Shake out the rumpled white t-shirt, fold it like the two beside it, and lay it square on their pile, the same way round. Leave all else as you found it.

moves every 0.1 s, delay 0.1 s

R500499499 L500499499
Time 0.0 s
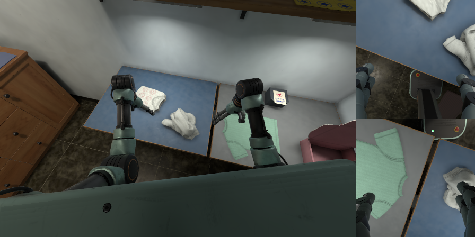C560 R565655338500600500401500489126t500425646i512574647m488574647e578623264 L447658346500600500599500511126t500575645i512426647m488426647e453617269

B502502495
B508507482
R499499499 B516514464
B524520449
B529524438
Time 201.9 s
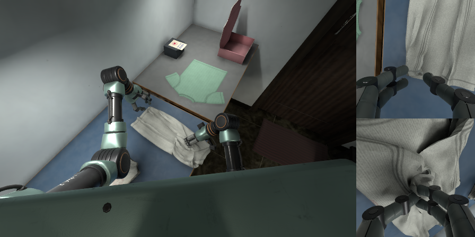C560 R514664313444583501434456440000t500496640i512508644m488506644e553626234 L457650357530595511453524415022t500520646i512481647m488481647e446615274

R500500498
Rt500515492i500484493m500487494
hold
Rm500486493
Ri500483492
R500498499
R500495498t500516491
R499492497
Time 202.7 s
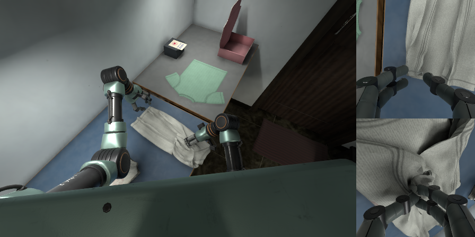C560 R514664313444583501434456440000t500497641i512508645m488505644e552626234 L457650357530595511453524415022t500520646i512481647m488481647e446615274

R499490496
R499488496
R499488495m500486493
R499491496i500483492
hold
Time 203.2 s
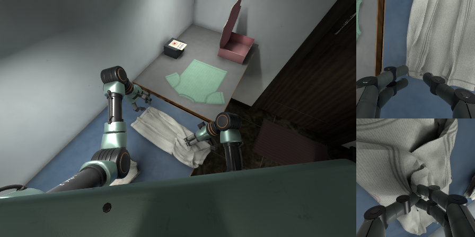C560 R513659311444583501433456440000t500497641i512508645m488505644e550626233 L457650357530595511453524415022t500520646i512481647m488481647e446615274

R500498498
hold
R500499499
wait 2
R501499501
R503499503
R504500504
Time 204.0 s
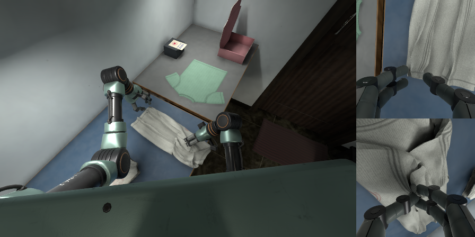C560 R513659312444583501434456440000t500497641i512508645m488505644e551626233 L457650357530595511453524415022t500520646i512481647m488481647e446615274

R505500505
R505500506
R505500506
R505501505
R505501505
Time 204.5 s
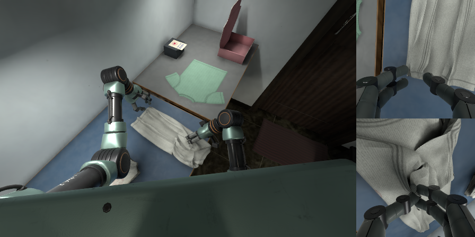C560 R516659315444583501434456440000t500497641i512508645m488505644e556627237 L457650357530595511453524415022t500520646i512481647m488481647e446615274

R505502505
R504502505
R503503504
R503503503
hold
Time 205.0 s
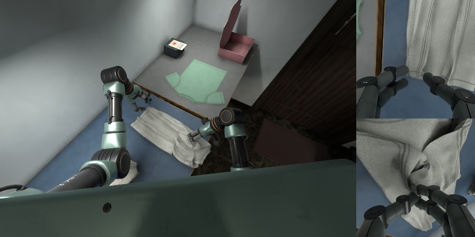C560 R518661317444583501434456440000t500497641i512508645m488505644e559627239 L456650357530595511453524415022t500520646i512481647m488481647e446615274

hold
hold
hold
R499498498
R499498497t500510495i500488495m500492496
R498498496t500496501i500499499m500503500
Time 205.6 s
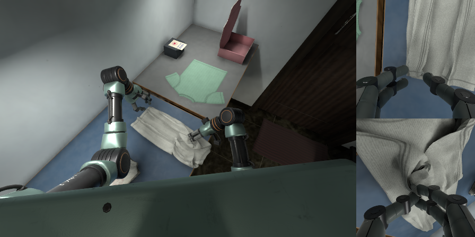C560 R518661317444583501434456440000t500497641i512508645m488505644e559627239 L456650357530595511453524415022t500520646i512481647m488481647e446615274

R498498496t500489504i500505501m500509502
R499498496t500484504i500510501m500513502
R500498496t500485503i500511502m500511502
R500498497t500493501i500506501m500506501
hold
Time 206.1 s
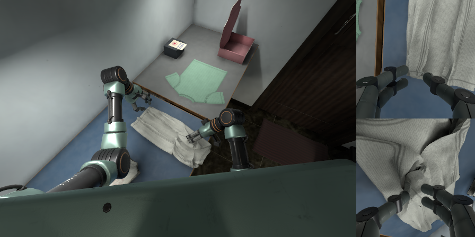C560 R517660316444583501434456440020t500480646i512518647m488517646e558627238 L457650357530595511453524415022t500520646i512481647m488481647e446615274

Rt500501500
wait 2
R499499497
R497499495500500501500
R496499494
R495499493500500501500
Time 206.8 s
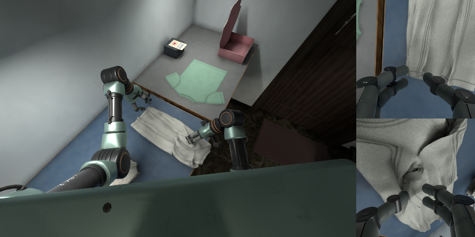C560 R517660315444583501434455440020t500481646i512518647m488518647e558627237 L456650357530595511453524415022t500520646i512481647m488481647e446615274

R495500492500500501500
R494500492500500502500
R495500493
R495499493
R496499493501500501500
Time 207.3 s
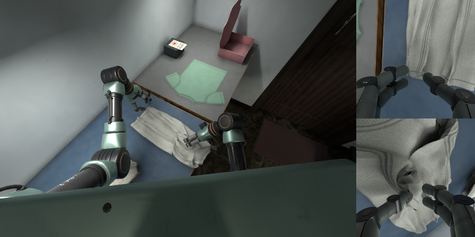C560 R514660311442581501435454440020t500481646i512518647m488518647e554626233 L456650357530595511453524415022t500520646i512481647m488481647e446615274

R497500494
R498500496
hold
hold
hold
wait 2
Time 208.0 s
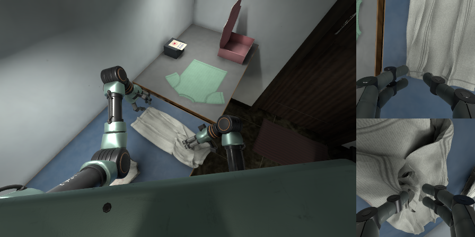C560 R513660310441581501435454439021t500481646i512518647m488518647e553626231 L457650357530595511453524415022t500520646i512481647m488481647e446615274

R500497501
R499495502
R498494502
R498495501
R498496500
hold
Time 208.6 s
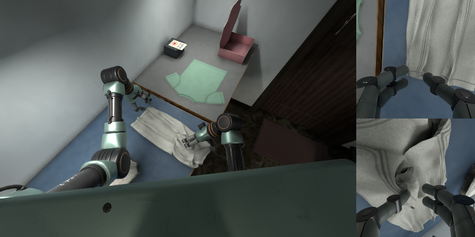C560 R512658311441581501435454439020t500481646i512518647m488518647e551626232 L457650357530595511453524415022t500520646i512481647m488481647e446615274

hold
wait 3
R500500500t500501500i500499500
R500501500t500506498i500496499m500496499
R500502500t500504500i500496500m500497500
R500502500t500505498i500496499m500496499
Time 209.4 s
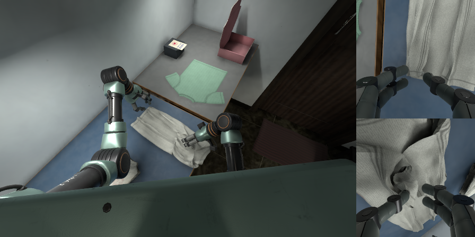C560 R512659311441581501435454439016t500484645i512516646m488517646e551626232 L457650357530595511453524415022t500520646i512481647m488481647e446615274

R501502500t500512495i500490496m500490496
Rt500503500i500496500m500496500
R501501499t500500502
R500501500t500498503i500500502m500500502
R501503501t500502501i500497501m500497501
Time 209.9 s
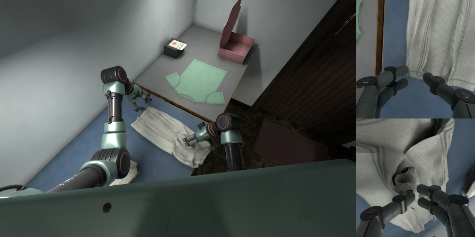C560 R512660311441581501435454439005t500489645i512511646m488511646e552626232 L457650357530595511453524415022t500520646i512481647m488481647e446615274

R502504503t500504501i500496501
Rt500504500i500495500m500496500
Rt500505500i500494500m500495500
R500496498t500505500i500494500m500495500
R499493497t500505500i500494500m500495500
